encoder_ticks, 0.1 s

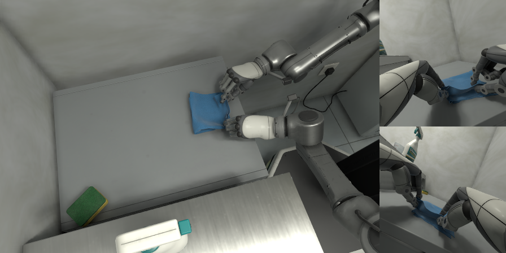R joints -25 31 -18 99 24 13 12, 435 -356 737, 62 29 -73, 77 0 64, 0, tips 17 43 134, 18 59 135, 7 46 74, -11 45 66. L joints 41 -6 -110 63 -33 -71 142, 453 -266 743, 42 -44 -79, -88 0 -47, 0, tips 17 -43 134, 18 -58 135, 7 -48 68, -12 -47 60. Torso joints 798. Camera 666 41 1504, -11 -40 -91, -97 26 1
1761,2402,1848,3176,2316,2193,2184,0,17,43,134,18,59,135,7,46,74,-11,45,66,2517,1976,798,2765,1675,1241,3669,0,17,-43,134,18,-58,135,7,-48,68,-12,-47,60,798

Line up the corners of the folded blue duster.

1761,2402,1850,3180,2316,2189,2184,1,16,37,134,17,64,135,7,47,80,-11,44,70,2517,1976,798,2765,1675,1240,3669,0,20,-72,120,23,-30,120,7,-48,68,-12,-47,60,798
